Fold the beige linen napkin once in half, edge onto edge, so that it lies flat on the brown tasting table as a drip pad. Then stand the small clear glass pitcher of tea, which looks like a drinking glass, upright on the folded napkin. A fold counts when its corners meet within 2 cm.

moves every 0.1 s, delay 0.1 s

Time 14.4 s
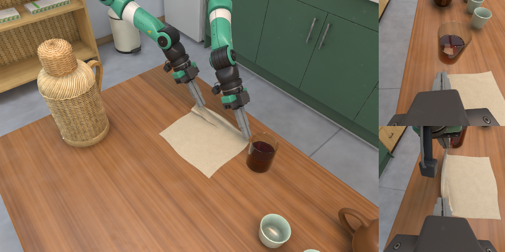C547 R512665428546581464429510430002e438586478 L547665392534578448426489434001e525585477

R476473479501502495500 L478473480494503504500
R475476478501502497500 L477477479495503503500
R479482481501502498500 L479482481496503502500
R484488485 L484488485497502502500
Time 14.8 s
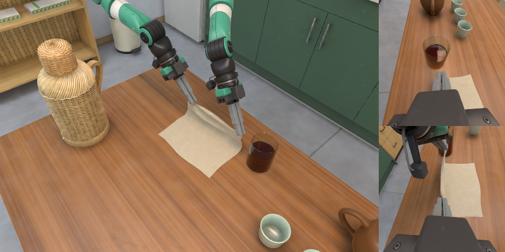C547 R505655421550579465428515432002e431587482 L540655385528576441424480438001e528585478

R491494491 L491493492
R495497496 L496498497
hold
hold
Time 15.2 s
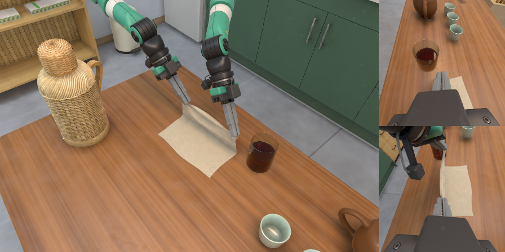C547 R500652417551579465428516433002e430587483 L536652382526575439423477440001e528585476

hold
L500500500
hold
R499501500 L499500499500501500500
R495504496500501500500 L495503495499502500500
R490507491 L489507490499503501500
R484513485499502502500 L483513485499503501500
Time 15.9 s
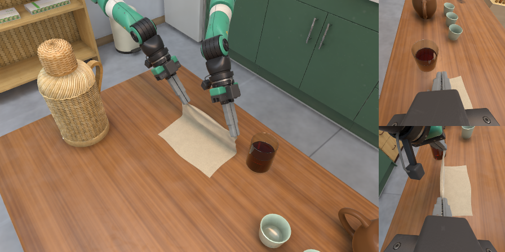C547 R500652417551579465428516433002e430587483 L535652381525575439423477440001e528585476

R479517482499502503500 L479517482499504500500
R478522481499502505500 L478522482500504500500
R478524482499501506500 L479524483501504500500
R480526482499501507500 L480526483502503499500
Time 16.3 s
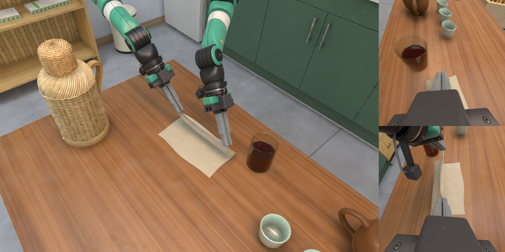C547 R494658411548580463426514434002e431587481 L529657375523574437421477444001e528587468

R480527483499501507500 L481527484503503499500
R481529484499501508500 L481528484503503498500
R482529485498502509500 L482527485504503498500
R485524487498501508500 L485523488503503498500
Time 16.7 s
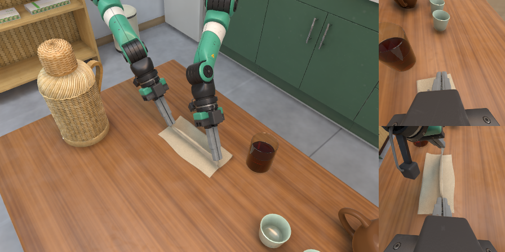C547 R487667405541583461425507435002e434586475 L522667369522575438418479446001e525587456

R489518490499501506500 L489517491503502499500
R493510495 L494510496
R497504498500501502500
R499501500
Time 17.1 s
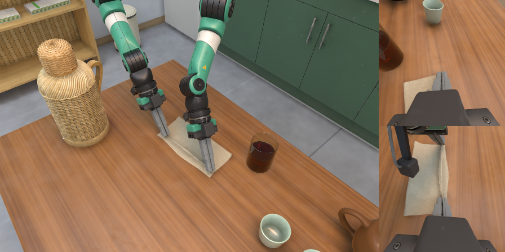C547 R483674401534585459424500435002e437585469 L518673366522577440417483448001e521586446

hold
hold
hold
R500500500500500500511 L500500500500500500511
